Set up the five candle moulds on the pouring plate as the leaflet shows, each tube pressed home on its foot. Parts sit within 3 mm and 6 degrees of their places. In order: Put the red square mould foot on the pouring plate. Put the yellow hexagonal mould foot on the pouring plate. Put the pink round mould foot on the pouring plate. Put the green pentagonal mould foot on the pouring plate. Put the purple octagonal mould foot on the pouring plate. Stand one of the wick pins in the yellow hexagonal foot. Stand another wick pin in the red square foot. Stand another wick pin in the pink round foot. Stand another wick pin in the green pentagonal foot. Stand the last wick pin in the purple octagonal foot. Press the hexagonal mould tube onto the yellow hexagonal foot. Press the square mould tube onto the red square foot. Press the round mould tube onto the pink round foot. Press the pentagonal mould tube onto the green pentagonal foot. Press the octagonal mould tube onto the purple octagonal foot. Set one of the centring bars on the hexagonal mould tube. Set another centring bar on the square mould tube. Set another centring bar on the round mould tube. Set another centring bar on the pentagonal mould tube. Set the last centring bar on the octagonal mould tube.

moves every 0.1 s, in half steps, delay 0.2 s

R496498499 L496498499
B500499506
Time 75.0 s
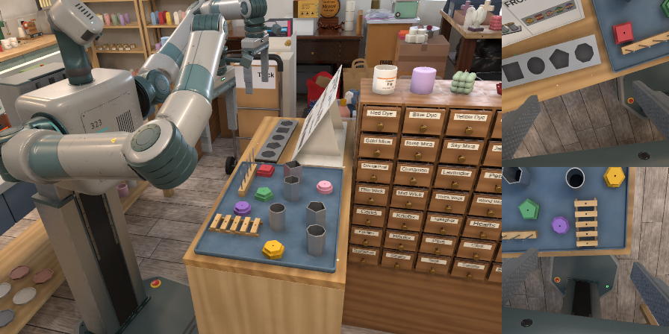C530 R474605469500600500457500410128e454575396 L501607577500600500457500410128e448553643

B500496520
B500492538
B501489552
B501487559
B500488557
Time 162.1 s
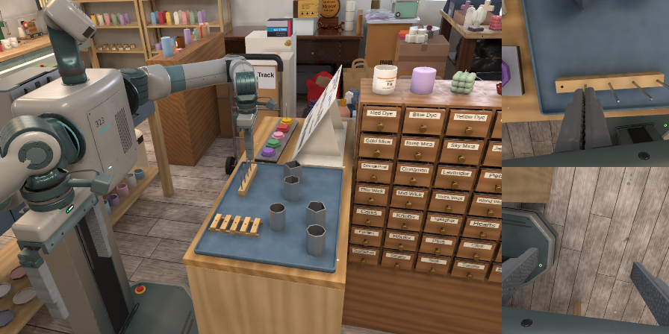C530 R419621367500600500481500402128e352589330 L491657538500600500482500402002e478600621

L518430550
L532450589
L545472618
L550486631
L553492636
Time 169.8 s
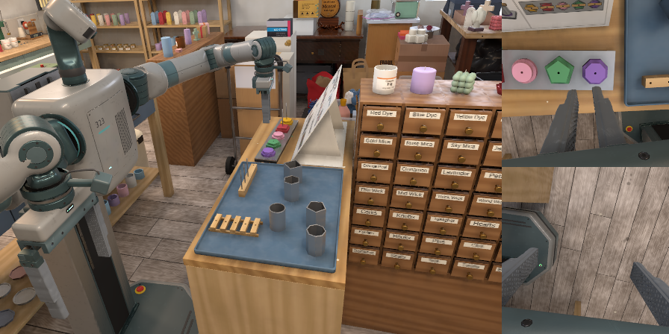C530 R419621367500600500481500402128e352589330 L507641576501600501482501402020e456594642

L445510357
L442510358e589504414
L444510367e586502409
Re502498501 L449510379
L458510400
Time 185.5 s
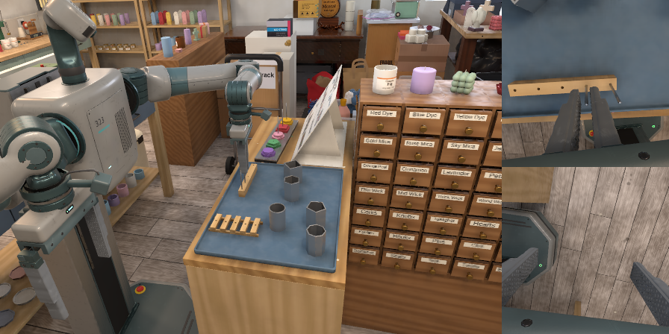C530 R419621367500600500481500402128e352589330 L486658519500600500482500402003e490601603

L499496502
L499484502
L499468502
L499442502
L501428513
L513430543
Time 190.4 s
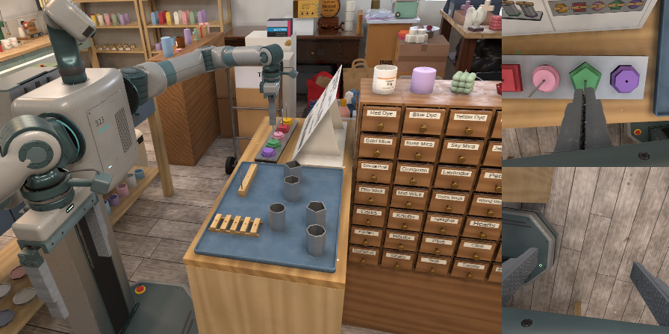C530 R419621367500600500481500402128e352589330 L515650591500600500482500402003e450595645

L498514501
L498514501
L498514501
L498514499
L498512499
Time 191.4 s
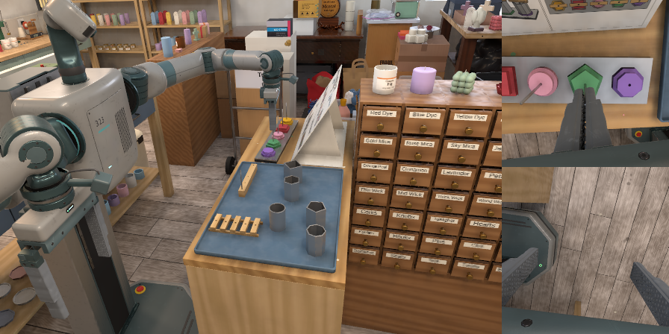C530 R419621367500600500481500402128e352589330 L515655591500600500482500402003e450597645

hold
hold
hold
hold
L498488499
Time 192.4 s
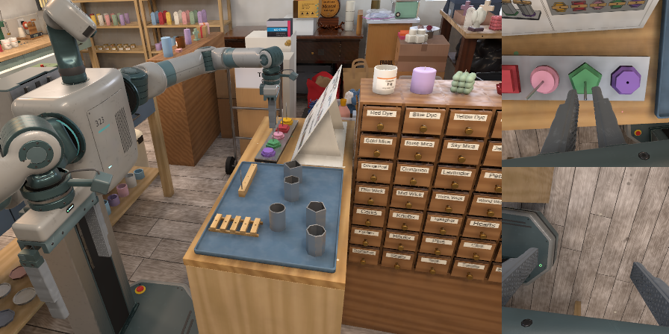C530 R419621367500600500481500402128e352589330 L515650591500600500482500402020e450596645

L464444416
L458472392
L456494379
L452504376
Re502502501 L451508373e568504446
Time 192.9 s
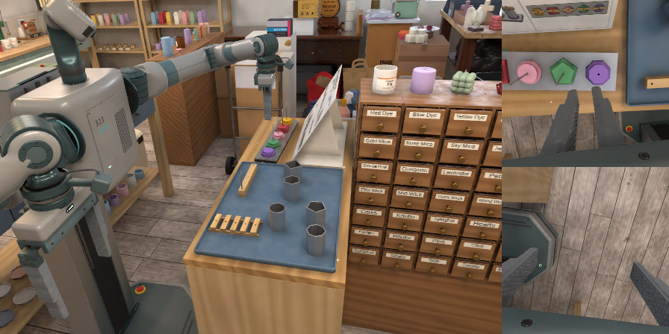C530 R419621367500600500481500402128e352589330 L509638578500600500482501402020e456593641

L449512371e572502440
L448512368
L449514366498500501500
L447514366e581494414
Re504504499 L446514368e578482407
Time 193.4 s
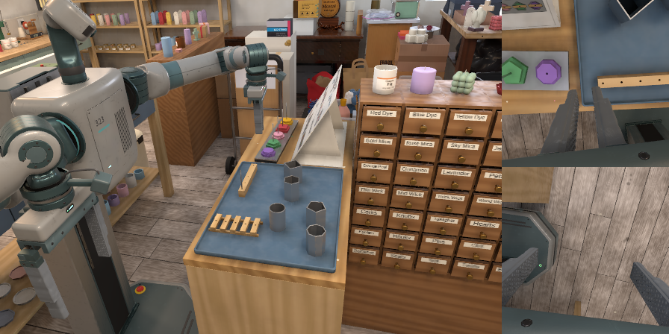C530 R419621367500600500481500402128e352589330 L500640552500600501482501402020e470594630

L448512368e579480399
L449512371
L452510378
L457508389
L464508410
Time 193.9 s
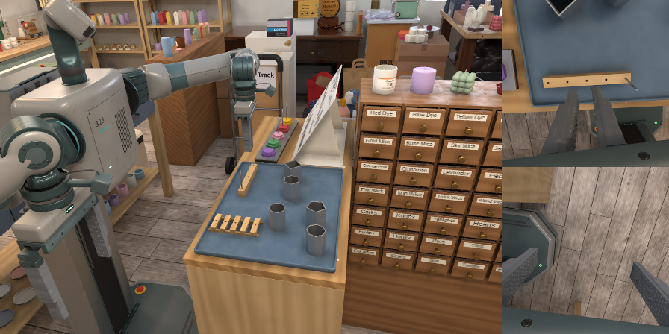C530 R419621367500600500481500402128e352589330 L490643525500600501482501402020e486592611

L471508430
L481510456
L488510476
hold
hold
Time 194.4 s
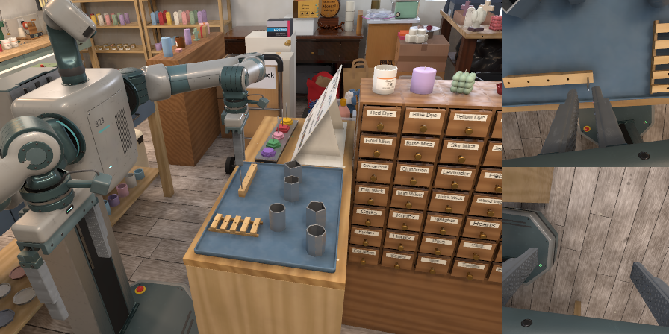C530 R419621367500600500481500402128e352589330 L484645509500600500482500402020e495592592

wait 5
L499500504
hold
hold
hold
L497500503
L499510504
L499522504
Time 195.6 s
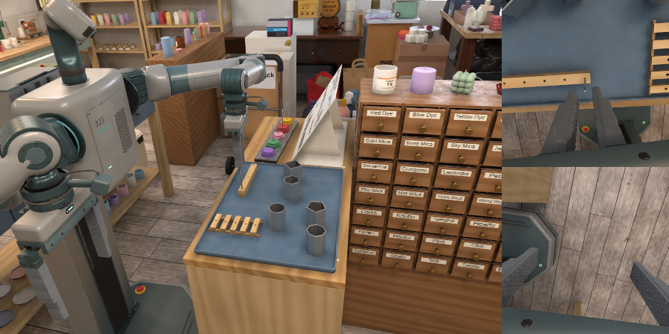C530 R419621367500600500481500402128e352589330 L483646508500600500482500402020e496593591

L499538504
L499550504501502498500
L499550504
L497544503
L497532503
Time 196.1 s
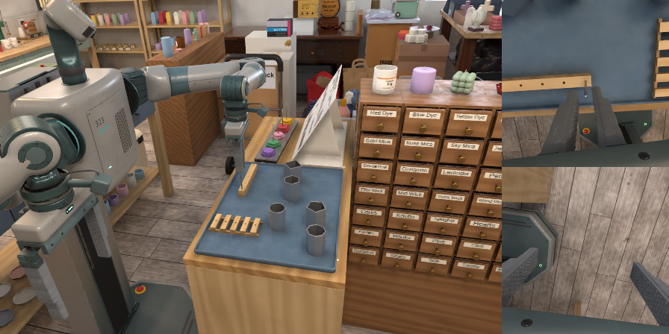C530 R419621367500600500481500402128e352589330 L484652509500600500482500402020e496596592

L497520503
L499510502
L499504502
hold
hold
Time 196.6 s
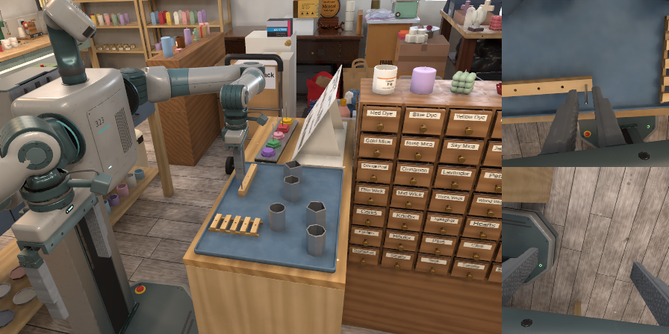C530 R419621367500600500481500402128e352589330 L483658509500600500481500402020e495601592

hold
L498498501498500499480
hold
hold
hold
L499492504
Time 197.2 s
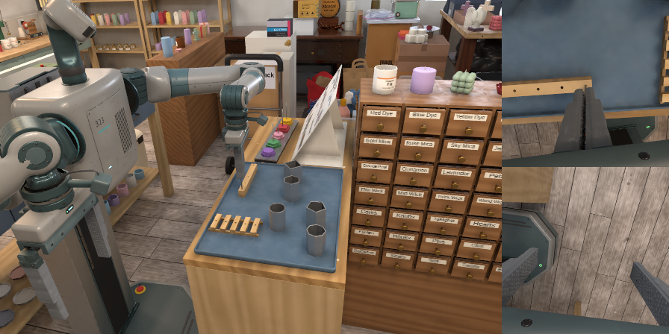C530 R419621367500600500481500402128e352589330 L483658509501600500481500402002e495601592

L497482503
L497460503
L497434503
L504426524
L520434559
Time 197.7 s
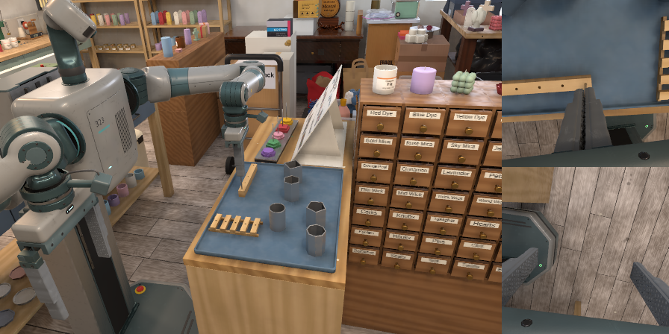C530 R419621367500600500481500402128e352589330 L483654509501600499482499402002e495600593

L535454594
L545472620
L548484631
L547492635
L545496634
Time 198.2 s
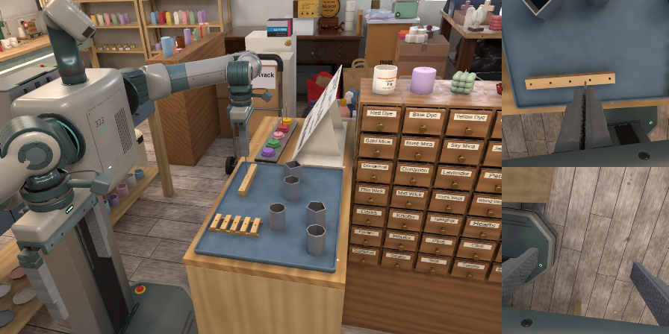C530 R419621367500600500481500402128e352589330 L489644523500600499481499402003e490593604

L546496632502498499500
L548496633
L551498636
L549500629
L543500619
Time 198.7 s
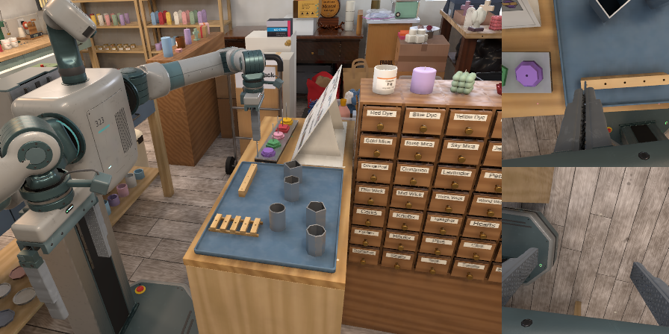C530 R419621367500600500481500402128e352589330 L499643549500600499482499402003e474594626

L535498600
L528498582
L521500559
L513504539
L507506520
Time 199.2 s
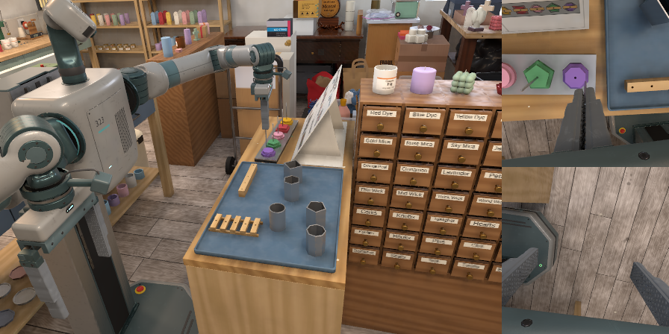C530 R419621367500600500481500402128e352589330 L507643570500600499482500402003e460594638

hold
hold
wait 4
L496498499
hold
hold
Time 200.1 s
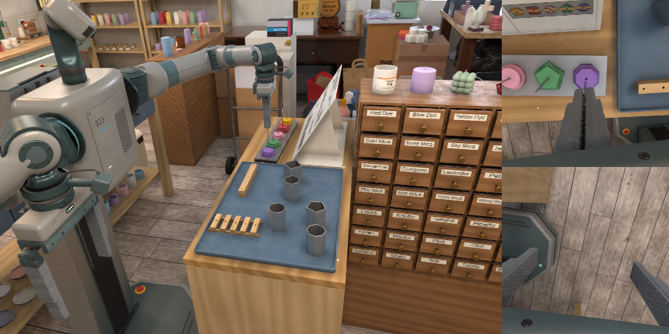C530 R419621367500600500481500402128e352589330 L509644574501600500482500402003e458594640

L498498499
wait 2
L498500499
L498506499
L498510501
L498514501
L498514501
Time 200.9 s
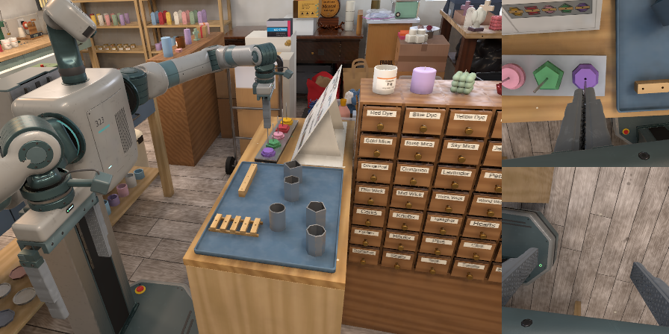C530 R419621367500600500481500402128e352589330 L509644573501600500482500402003e458594640

L498514499
L498514499
L498514501
L498514501
L498514501
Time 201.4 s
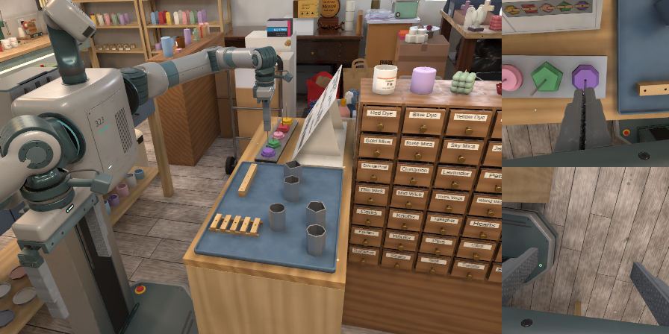C530 R419621367500600500481500402128e352589330 L509648573501600500482500402003e458595640

L498512499
L498512499
L498514499
L498514499
L498514501
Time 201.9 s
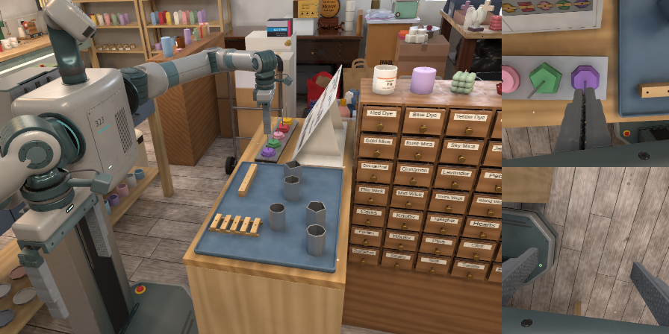C530 R419621367500600500481500402128e352589330 L508651573501600500482500402003e457596640

L498516501
L498514501
L498512499
L498508499
hold
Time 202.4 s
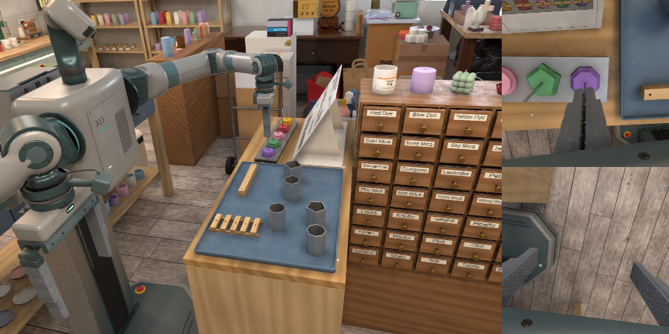C530 R419621367500600500481500402128e352589330 L508654573501600500482500402003e457597641

hold
hold
L498500499498500499517
hold
L499498502
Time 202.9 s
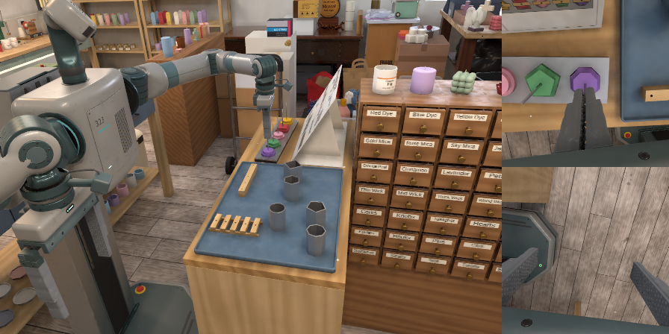C530 R419621367500600500481500402128e352589330 L508655573501600500482500402003e457598641

L499498502500500500500
L499496502
L498488501
L498474501
L498450499
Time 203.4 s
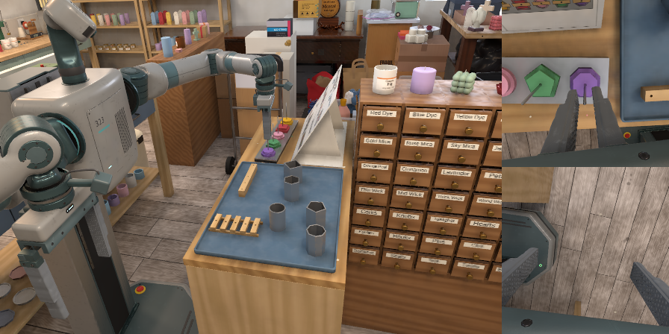C530 R419621367500600500481500402128e352589330 L508655573501600500482500402020e457598641

L501430496
L506418477500504500500
L513420452500508500500
L519446420500512500500
L522480394500518500500
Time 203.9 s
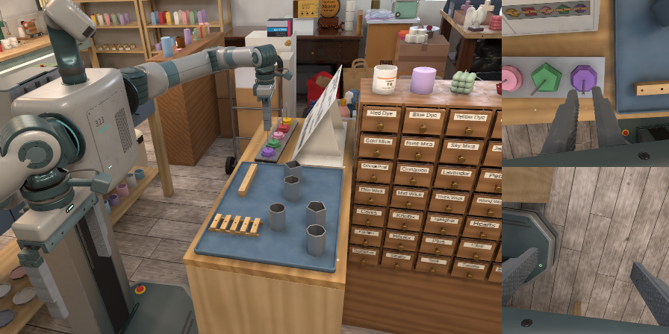C530 R419621367500600500481500402128e352589330 L509644572501600499481500402020e458595640

L524506378500522500500
L524520370500526500500
L524524370500528500500e589510399
Re502500499 L524524370500530500500
L526524370500530500500
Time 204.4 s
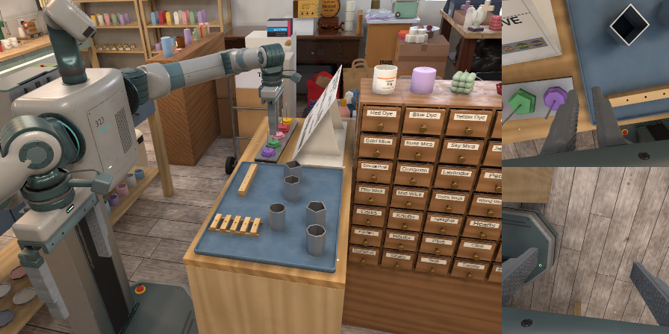C530 R419621367500600500481500402128e352589330 L514641550500600500468500405020e475595625

L527526368500530500500
L525528366498528499500
L527526368498526499500
L525522376498524499500
L519520389499520498500
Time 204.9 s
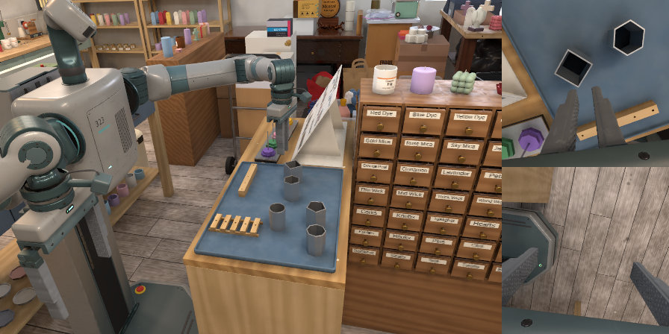C530 R419621367500600500481500402128e352589330 L519647523500600500450500414020e490596604

L515518411499516498500
L510516430499512498500
L508514455
L505510474
L503506490
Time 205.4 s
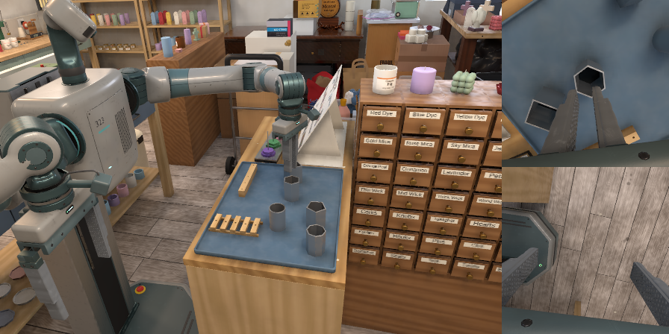C530 R419621367500600500481500402128e352589330 L523651503500600500439500420020e498599584

hold
hold
hold
L498500501500500500540
L498506501500500500540
L497516503500500500524
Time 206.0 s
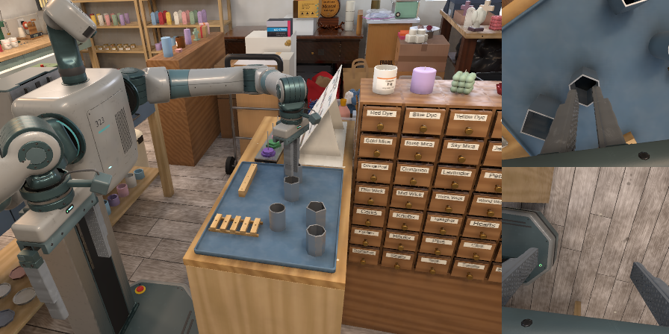C530 R419621367500600500481500402128e352589330 L524652501500600500439500421020e499600581

L497528503
L497540505500502500500
L497546505
L499548504
L499542502
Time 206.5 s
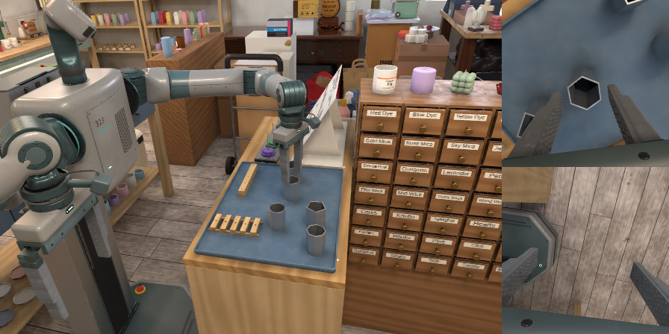C530 R419621367500600500481500402128e352589330 L524656501500600500439500421062e499602582

L499536502
L498524501
L498514501
hold
hold
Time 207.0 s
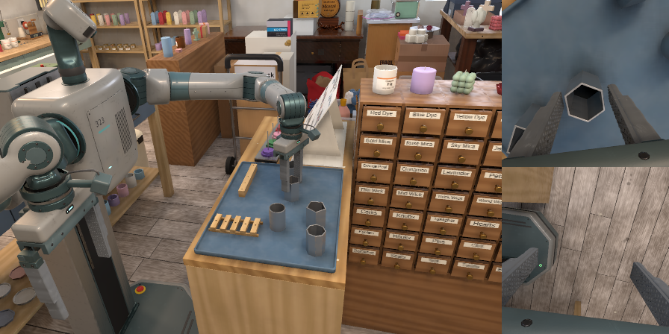C530 R419621367500600500481500402128e352589330 L524664501500600500438500421062e498607582

L499500504
hold
hold
hold
L498498501500500500460
L498498501500500500460
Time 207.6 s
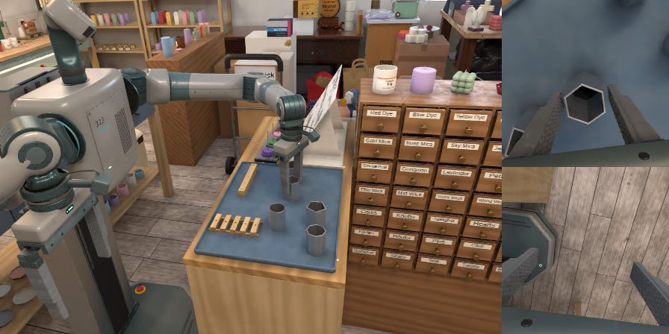C530 R419621367500600500481500402128e352589330 L524665501500600500438500422062e498607582

L498498501500500500460
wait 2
L498500501500500500460
L498498501500500500490
L498498501500500500490
L499494502500500500490
L499482502
L498462506
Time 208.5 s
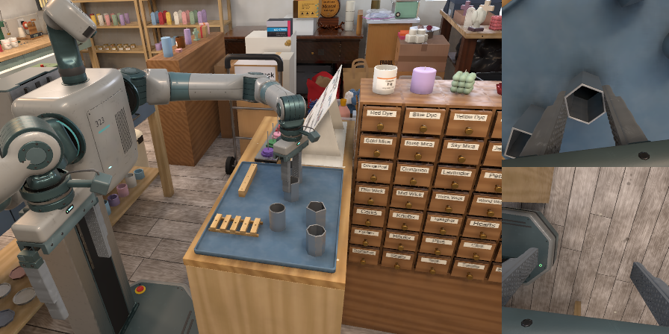C530 R419621367500600500481500402128e352589330 L523665501500600500438500421046e498607582

L497434510
L500410525
L503392544e498420532
Re504498499 L505388568500502500500e489412551
L506392588e478418567
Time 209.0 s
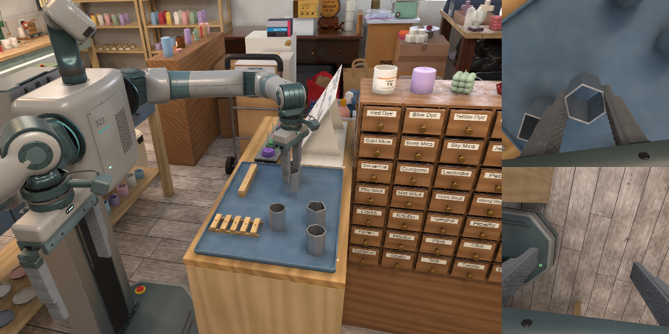C530 R419621367500600500481500402128e352589330 L524655503500600500438500422046e498603583

L505404607e466420582
L505424623499504502500e456434594
L504438633
L505452638500506500500
L506464642500506500500
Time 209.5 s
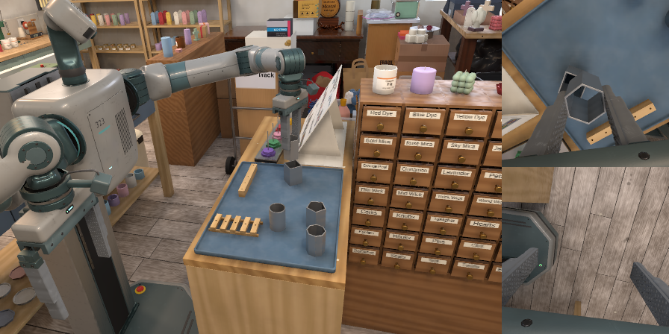C530 R419621367500600500481500402128e352589330 L525636522500600500437500423046e493587597

L505474646500506500500
L506480649502506501500
L508484649502506501500
L509488647502506501500e434500576
Re506500500 L509490645500506500500e433500571
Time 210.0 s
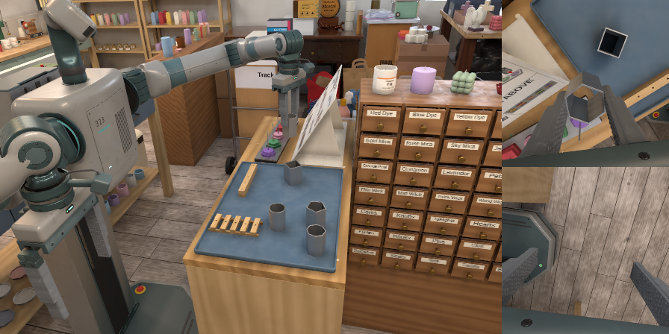C530 R419621367500600500481500402128e352589330 L527630550500600499434499425046e481584617

L505492644501506498500
L503494644501506498500
L503498646502506499500
L505498646502506501500
L507496647502506501500
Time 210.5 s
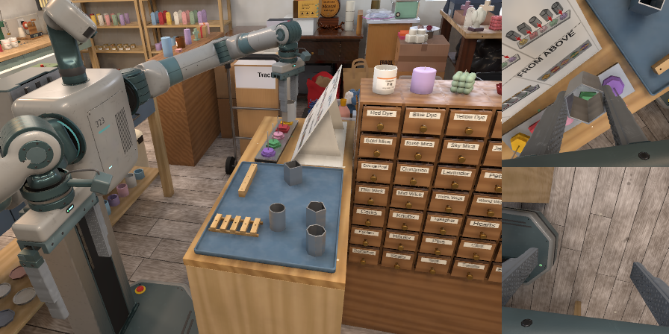C530 R419621367500600500481500402128e352589330 L529628579500600499430499428046e468585632

L505494646500506500500
L505492646501506498500
L507492647502506499500e460496527
L509492647502506499500
L509492645
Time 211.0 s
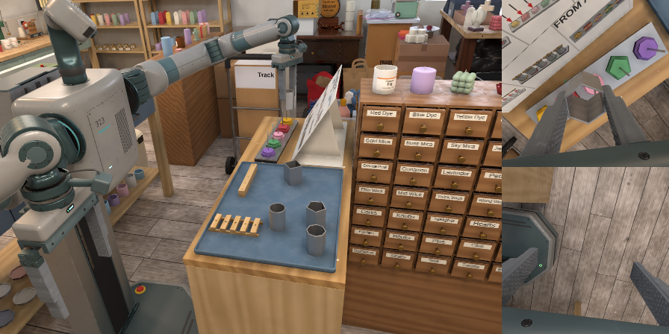C530 R419621367500600500481500402128e352589330 L531628608500600499427499431046e457586640

L507496645502504499500
L506506642502504499500
L504532625
L503574590
L503604550502502499500
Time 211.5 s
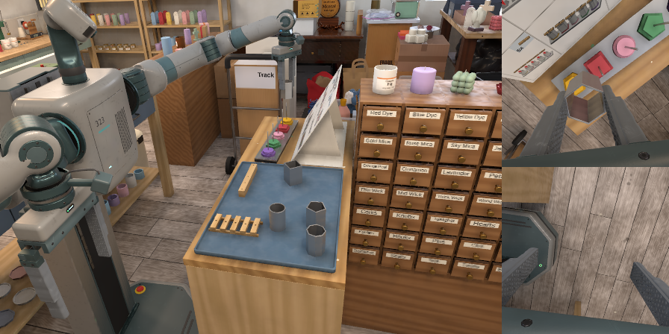C530 R419621367500600500481500402128e352589330 L533628637500600499425499434046e452586644

L502614523
L500606508
L498588501
Re502502499 L498566499e495512503
L497542497
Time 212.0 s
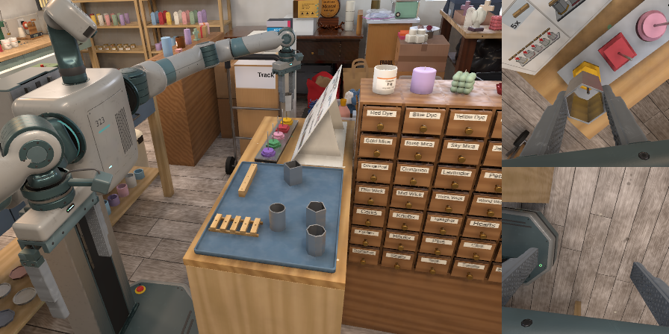C530 R419621367500600500481500402128e352589330 L534648646500600500424500435046e449591646

L497522497
hold
hold
hold
L498498499
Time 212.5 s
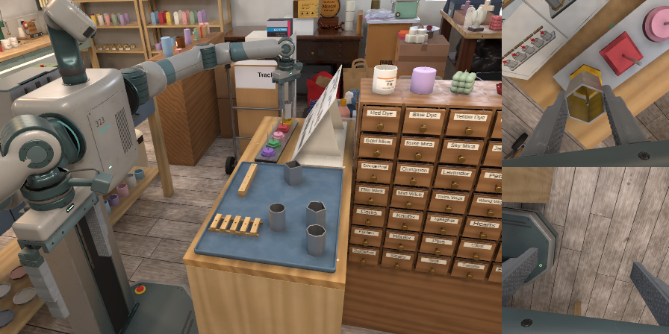C530 R419621367500600500481500402128e352589330 L533655646500600500424500435046e448593646

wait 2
L499500498
L497504497
L497508495
L497508497
L499508498
L498508499
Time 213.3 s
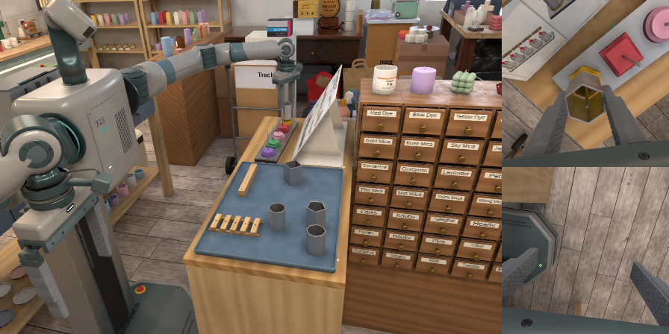C530 R419621367500600500481500402128e352589330 L533657645500600500424500435046e448593646

L498510499
L498510499
L498510499
L498514499
L498512499
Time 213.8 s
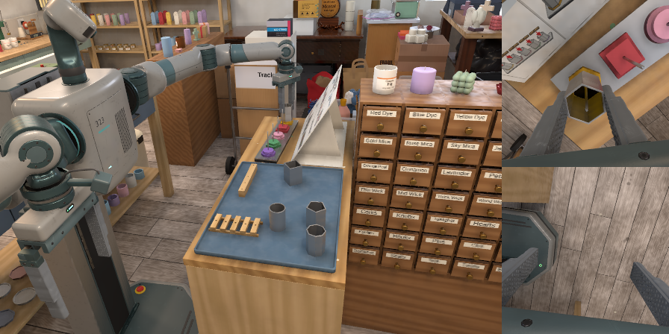C530 R419621367500600500481500402128e352589330 L533659645500600500424500435046e448594646

L498508499
L498508499
L498510499
L498510499
L498512499
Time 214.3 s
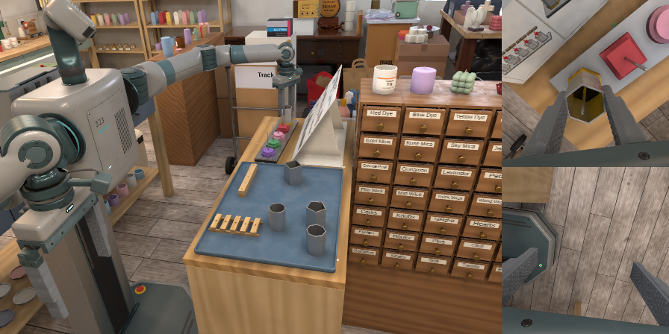C530 R419621367500600500481500402128e352589330 L533660645500600500424500435046e448594646

L498510501
L498506501
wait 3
L498502501
L498498501
L498494501
L498492501
L498490501
hold
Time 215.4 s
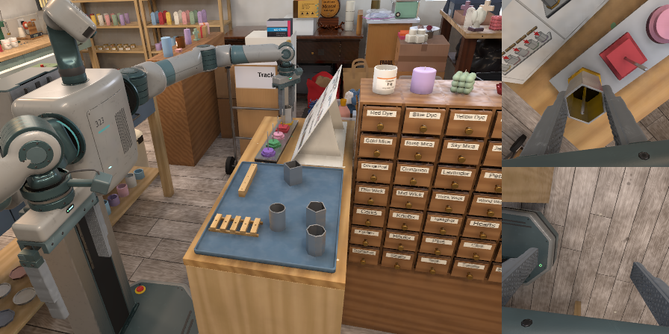C530 R419621367500600500481500402128e352589330 L533660645500600500424500435046e448594646

L498492499
hold
hold
hold
L498498499
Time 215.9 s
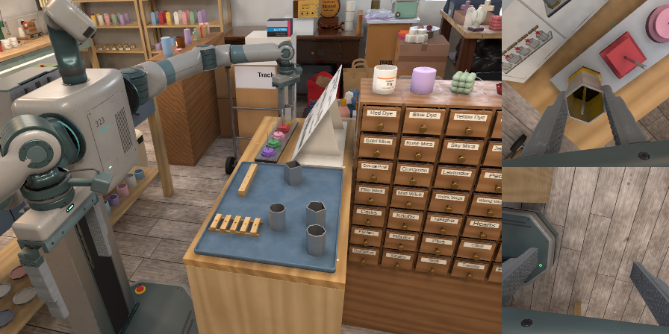C530 R419621367500600500481500402128e352589330 L533660646500600500424500435046e448594646

L498500499
L498504499
hold
L498506499
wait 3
L498500499500500500516
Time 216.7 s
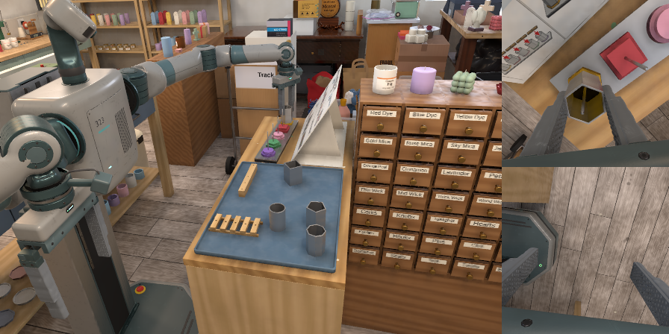C530 R419621367500600500481500402128e352589330 L533660646500600500424500435046e448594646

hold
hold
hold
L498490499
L498478499
L498458499
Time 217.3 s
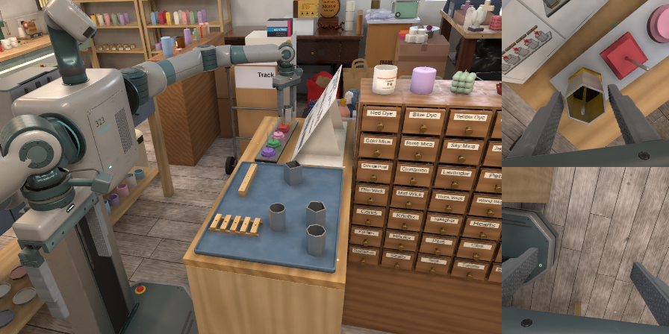C530 R419621367500600500481500402128e352589330 L533661646500600500424500435062e448594646

L498430499
L496414484
L494412451500502500500
L493428411500506500500
L493456380500508500500
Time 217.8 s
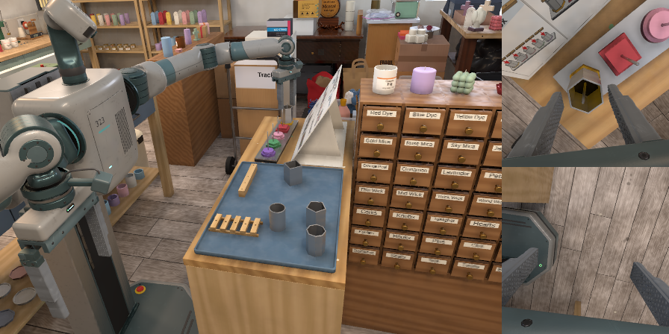C530 R419621367500600500481500402128e352589330 L533652645500600500424500435062e448592646

L493480362500510500500
L491498355499510502500
Re502502501 L491506353499512502500e535500478
L491510349498512501500e542500474
L489510346498514499500e548500469
